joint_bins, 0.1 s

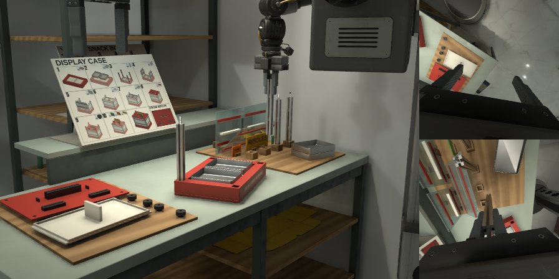R joints 107 75 -118 112 -78 0 53, 395 -514 248, 0 0 -100, -95 30 0, 18. L joints -29 132 28 118 -64 28 145, 432 420 427, 0 0 -100, 0 100 0, 110. Torso joints 915. Base. Camera -50 1121 454, 37 -90 -22, -92 -38 0

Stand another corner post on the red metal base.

125 123 130 137 129 126 140 3 128 128 128 128 128 128 128 255 128 128 128 128
